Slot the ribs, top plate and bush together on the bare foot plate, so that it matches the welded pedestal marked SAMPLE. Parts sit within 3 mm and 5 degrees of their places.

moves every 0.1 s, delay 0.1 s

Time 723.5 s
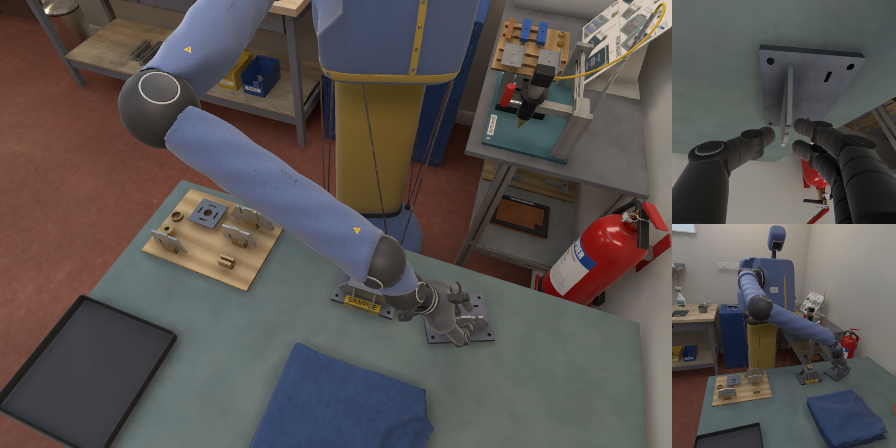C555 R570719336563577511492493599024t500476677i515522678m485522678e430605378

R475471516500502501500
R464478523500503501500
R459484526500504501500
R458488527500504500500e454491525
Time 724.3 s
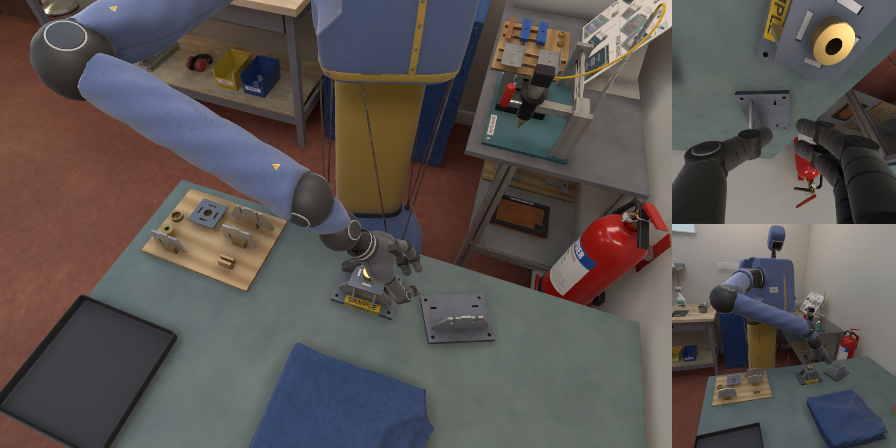C555 R539706355562578503503494600028t500474677i515524678m485524678e397595396

R456495527500504501500
R457495527500504500500
R457496528501504500500e460498541
R456497528501504501500e463495541
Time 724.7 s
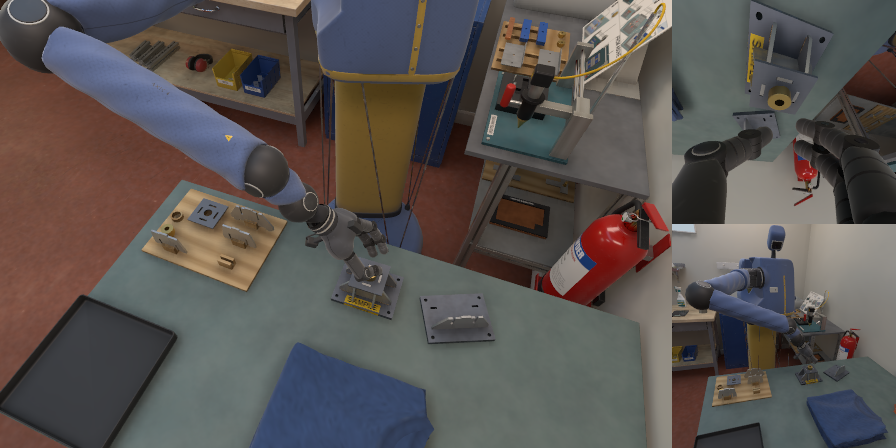C555 R519704367562578498510494599028t500474677i515524678m485524678e378593412

R457497527500504501500e464496544
R457497527500504501500
R456499528500504501500
R456499528500504500500
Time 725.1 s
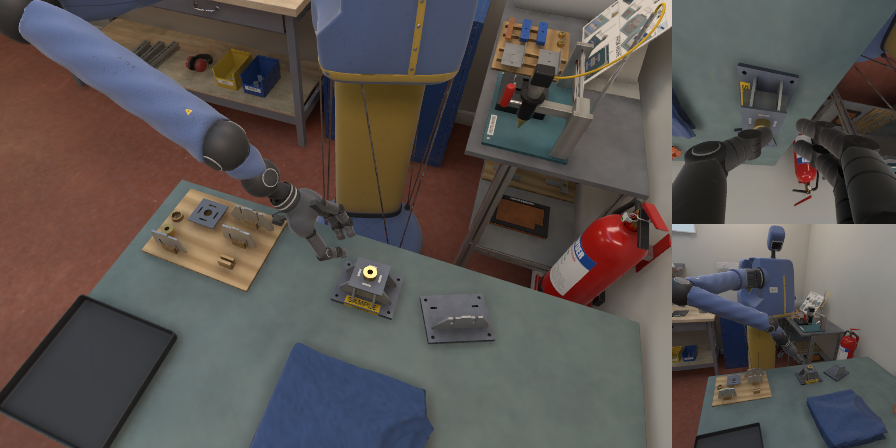C555 R499703378561579494517495598028t500474677i515524678m485524678e362592432

R456499528500504500500e470500555
R457500528501504500500e473498556
R457500527501504501500e477501559
R457500527500504501500e478503561
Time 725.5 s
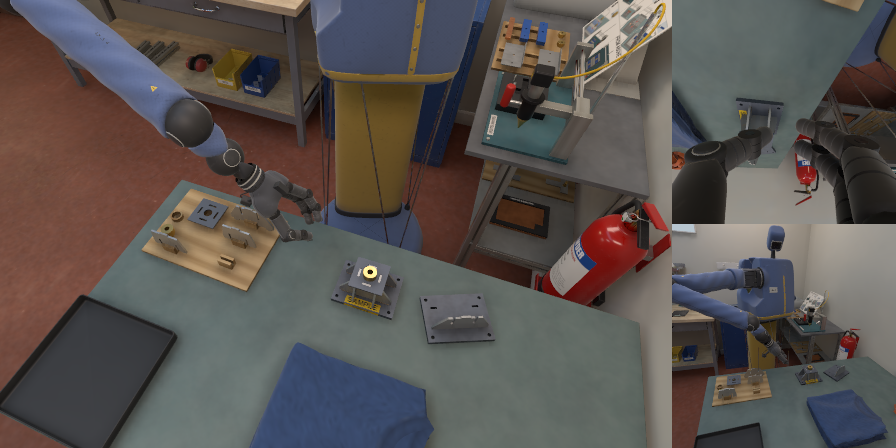C555 R480703390561579490524495597028t500474677i515524678m485524678e349592456

R457500527500504500500
R457502528500504500500
R456503528500504500500
R457504527500504500500
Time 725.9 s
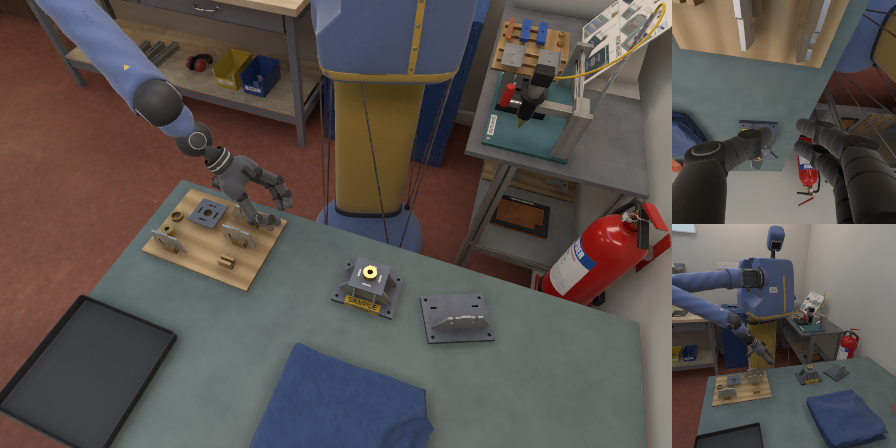C555 R460704402560579485530495595028t500474677i515524678m485524678e341593485

R458505526500503501500
R462507524500503501500
R469509520
R479511513500501500500
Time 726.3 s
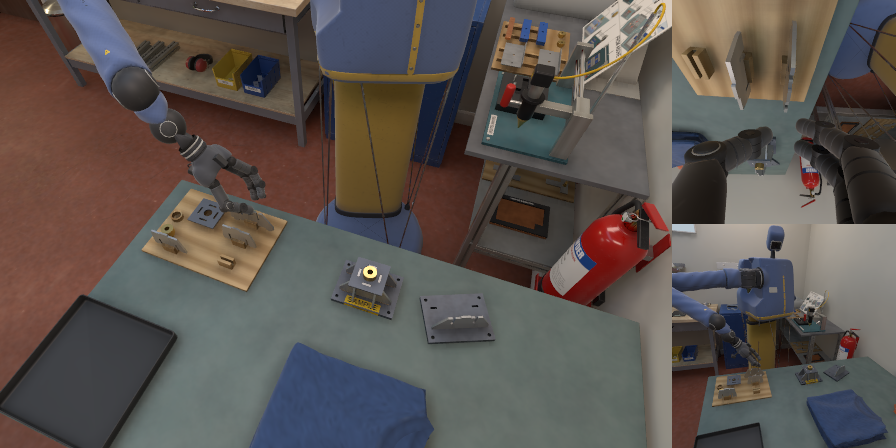C555 R442707413559579482535496594028t500474677i515524678m485524678e339595511

R488511507
R496507504
hold
hold
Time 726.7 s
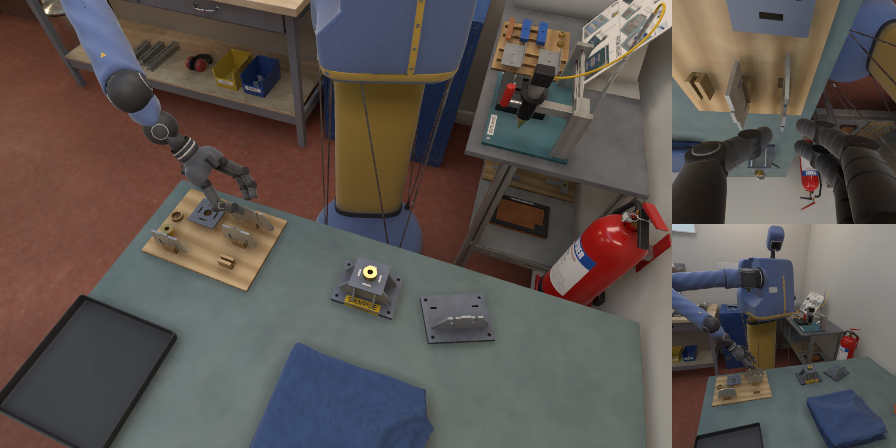C555 R437711415559579482535496594028t500474677i515524678m485524678e339595517

R502505501500501501500t500501500i500499500m500498500
R502513501t500505500i500495500m500495500
R501518501
R500519501t500505500i500495500m500495500
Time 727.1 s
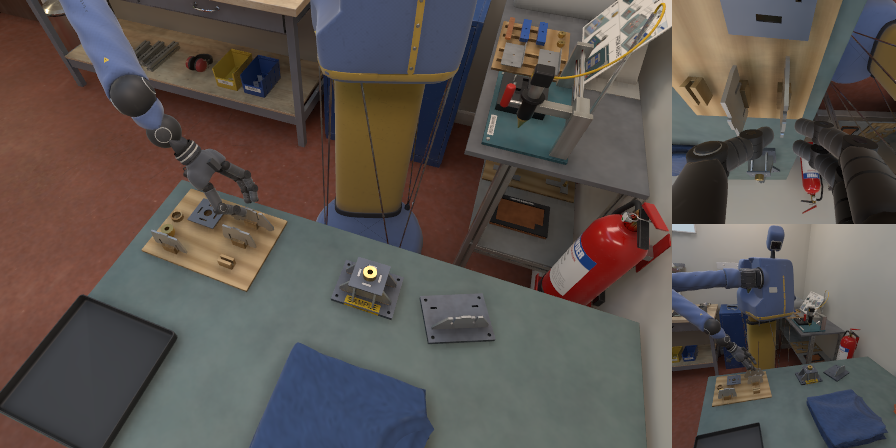C555 R437715415558579481536496593022t500477677i515522678m485521678e339595515

R501514501t500505500i500495500m500495500
R501509501t500505500i500495500m500495500
Rt500505500i500495500m500495500
Rt500505500i500495500m500495500
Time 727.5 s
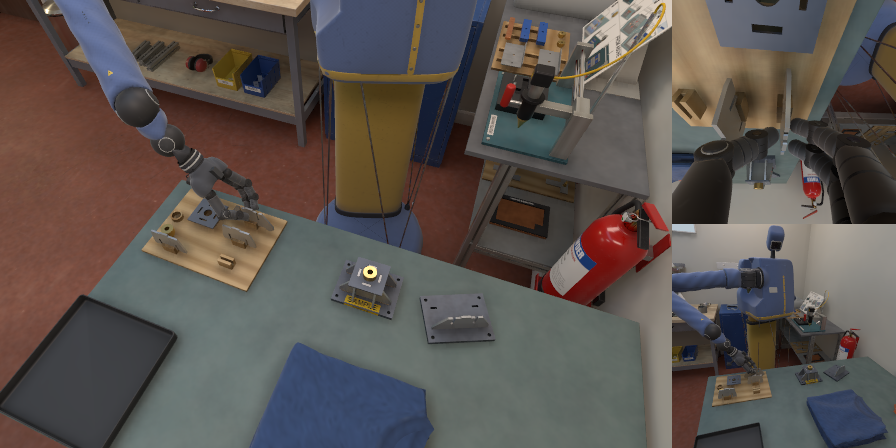C555 R437721415558579481536495593010t500483676i515516678m485516678e339596512

Rt500505500i500495500m500495500
Rt500505500i500495500m500495500
Rt500499500i500495500m500498500
Rt500509496i500493497m500493497
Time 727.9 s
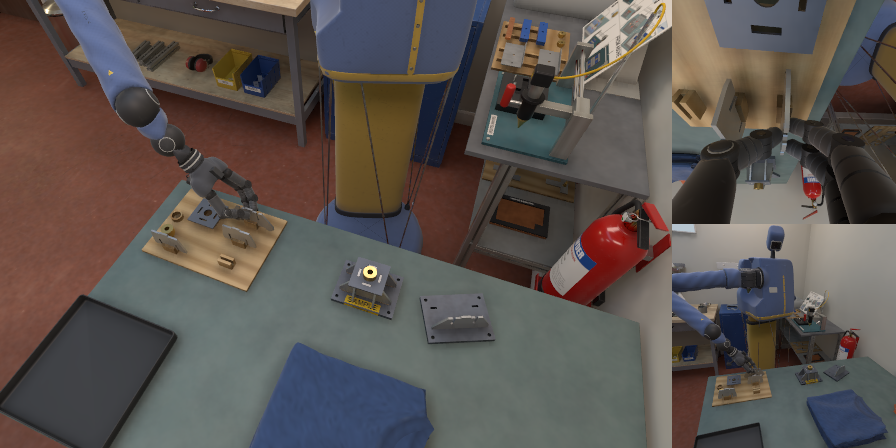C555 R437721415558579481536496593002t500487677i515512679m485512679e339596512

Rt500520490i500486493m500485493
R502499501t500528485i500481490m500480490
Ri500481490
Ri500480490m500479490
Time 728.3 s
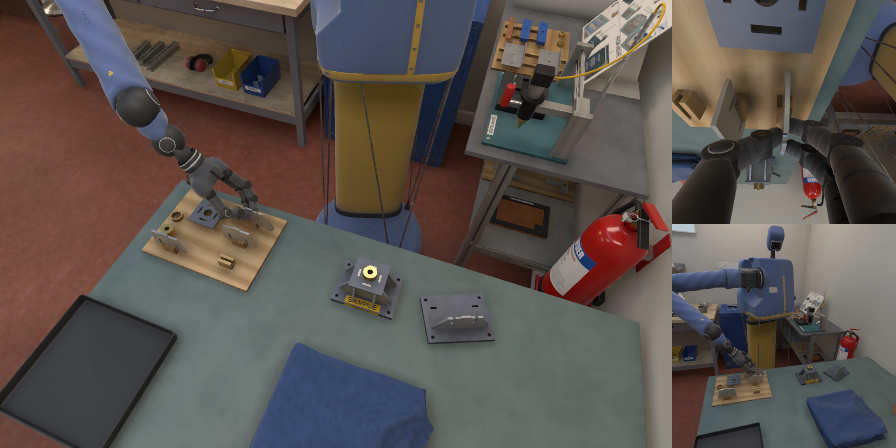C555 R437721415558579481536496593000t500489676i515510678m485510678e339596511

R501497501
R501490501
R502480500
R505470499
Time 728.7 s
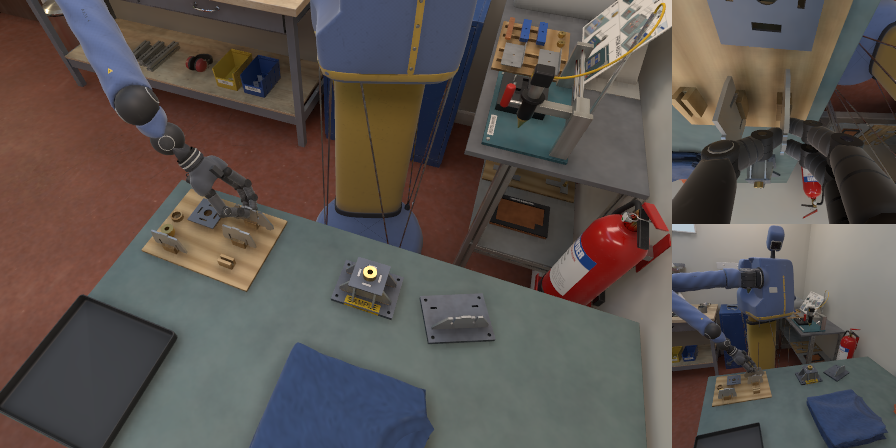C555 R437719415558579481536496593000t500489676i515510678m485510678e339596512

R511463496500499500500
R523463491499497500500
R534466485498496500500
R541473481498495501500
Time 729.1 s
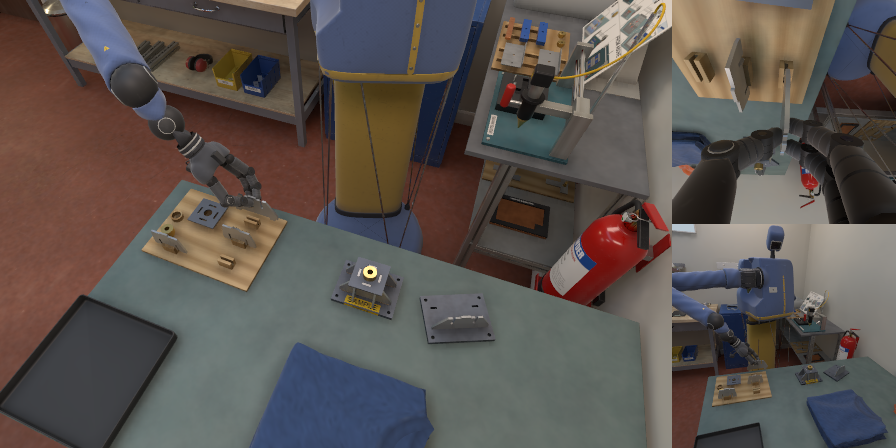C555 R444705412558579482534497594000t500489676i515510678m485510678e339595514

R544478480497495501500
R546483479497496500500
R546485481497496500500e505496450
R547487480497496500500e509495444
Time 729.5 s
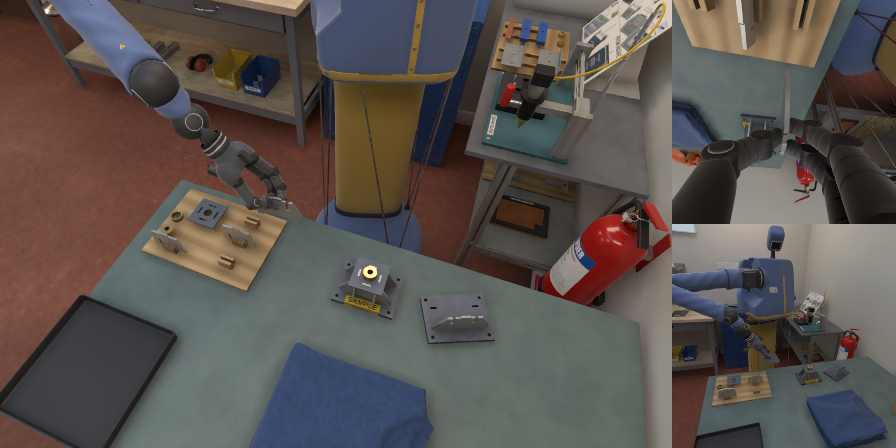C555 R463697403559579483527501596000t500489676i515510678m485510678e339594494

R547489479497496500500e512497443
R548492480498496500500e515498443
R548493480497496500500e518499444
R547494480497496500500e520500447
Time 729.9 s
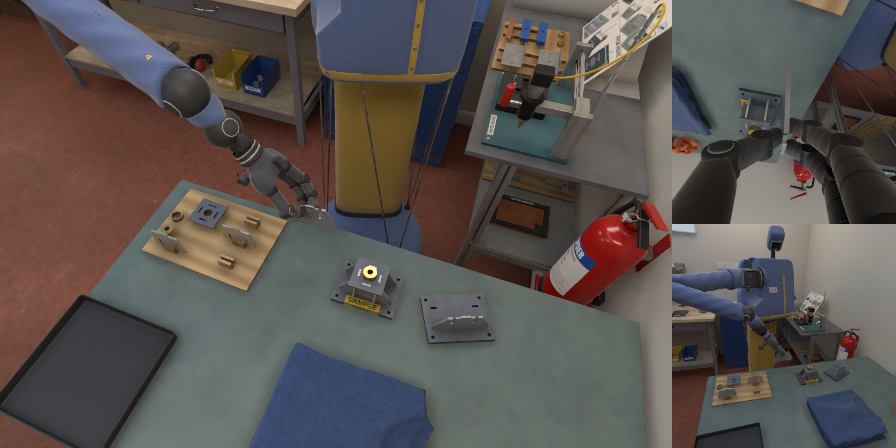C555 R483693394559579484521504598000t500489676i515510678m485510678e345592468

R547496480497496500500e522500448
R547497480497496500500e526500448
R548498480497496500500e528502450
R548498479497496500500e529502452
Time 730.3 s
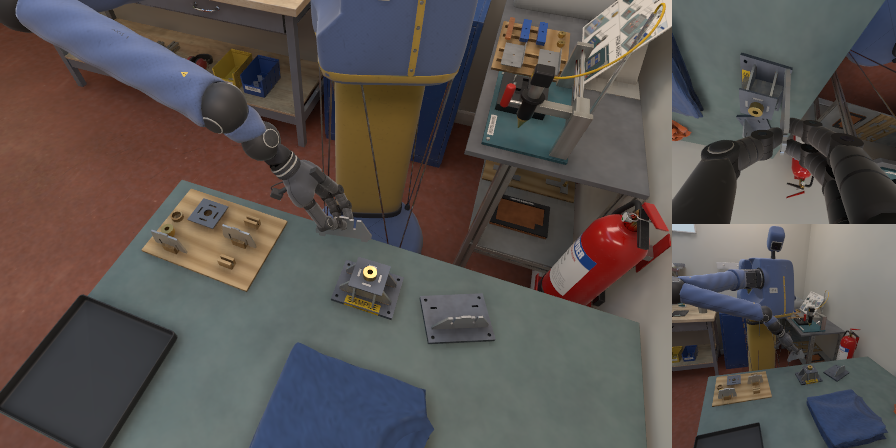C555 R504692384560579485515508599000t500489676i515510678m485510678e356592442

R547501480497496500500e531505455
R547502480496496500500
R547502479496496500500e534504459
R547505480497496500500
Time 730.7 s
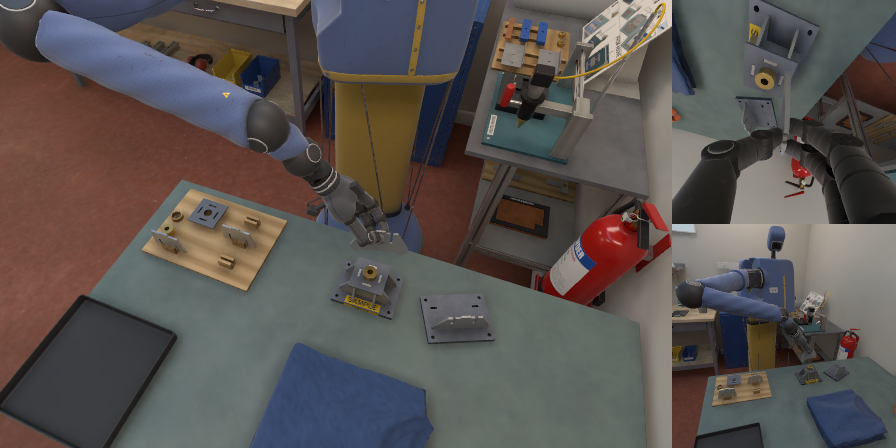C555 R524694375561578486508512599000t500489676i515510678m485510678e371593420

R547506480497496500500
R546509480497497500500
R545510480497497500500e540508468
R544513481497496501500
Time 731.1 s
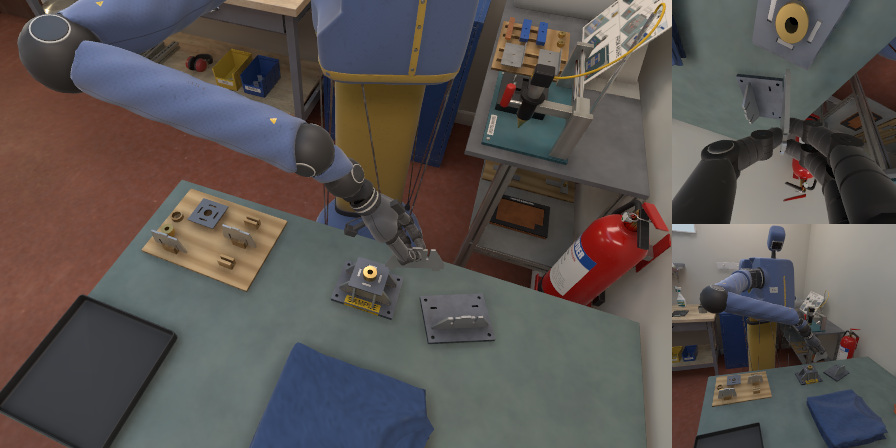C555 R545697365561578487502515599000t500489676i515510678m485510678e389596402

R543516481496496501500
R542522482497496500500
R537526484497497500500
R527529488497498500500e528521487
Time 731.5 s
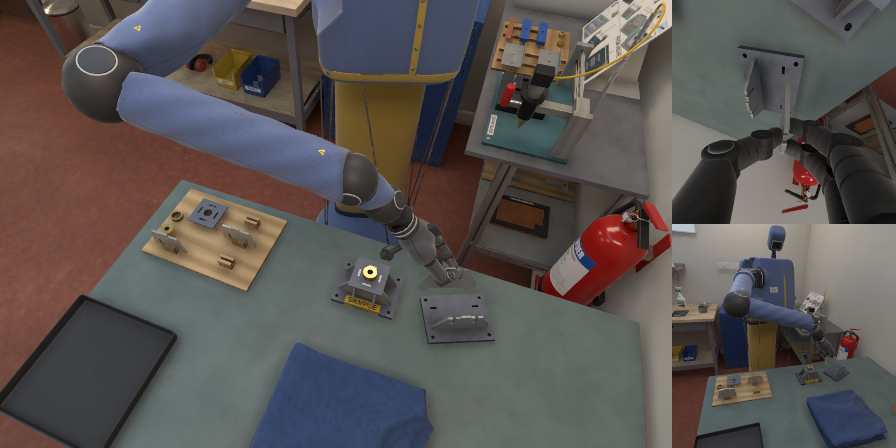C555 R563706357561578488496519598000t500489676i515510678m485510678e408601389

R517529493e518520493
R508524497e509518498
R502516499499500500500
R500508501
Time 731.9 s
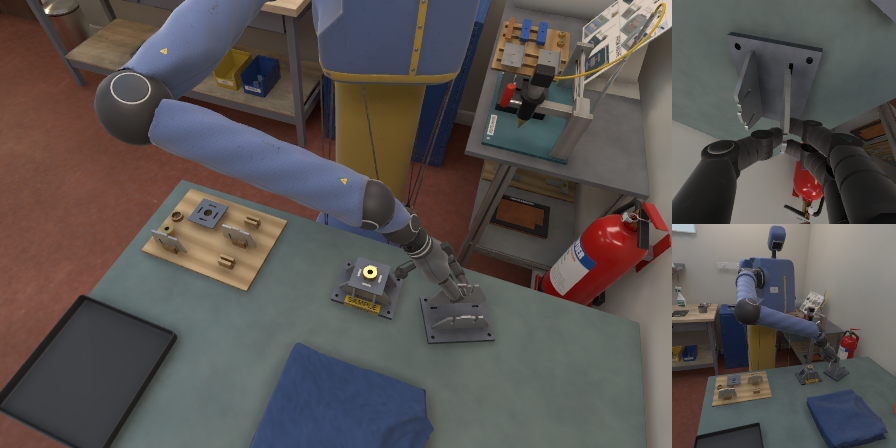C555 R570718353561578487494521598000t500489676i515510678m485510678e417609385

hold
hold
hold
R500501501
R500504501
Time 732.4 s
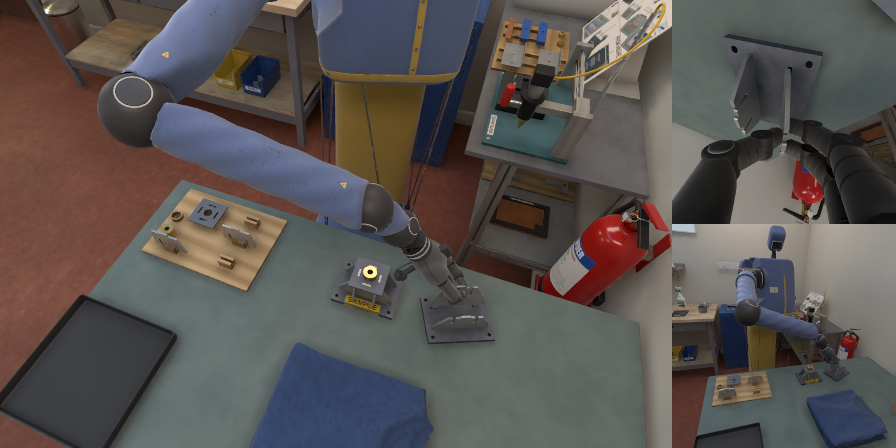C555 R570720354561578487494521598000t500489676i515510678m485510678e418611385

R500505501
R501503501
R501501503
R501500504
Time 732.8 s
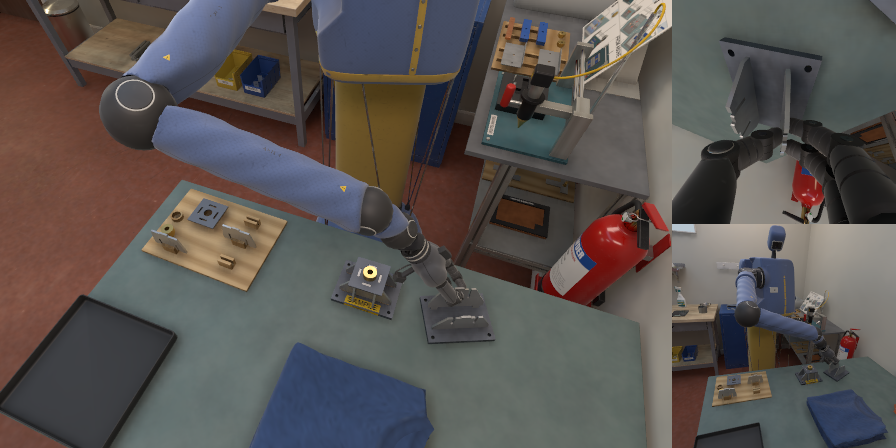C555 R570722353561578487494521598000t500489676i515510678m485510678e418613385

R500500504502500500500
R500500502505500500500
R501500496510500500500
R502500491514500501500
